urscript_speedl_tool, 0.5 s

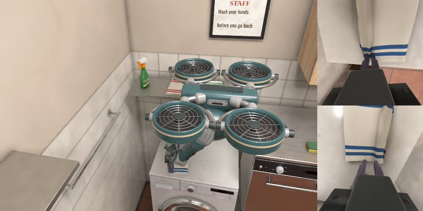R 63 1321 1362, 0 100 0, -100 0 10, 23. L 20 1357 1180, 0 100 1, 100 1 -7, 7. Camera 2225, -3 56 83, 100 5 0

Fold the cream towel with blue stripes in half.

speedl(in_tool([0.000, 0.000, 0.000, 0.00, 0.00, 0.00]), a=5) # right
rq_move(183) # right
speedl(in_tool([0.000, 0.000, -0.005, -0.01, 0.00, 0.00]), a=5) # left
rq_move(190) # left
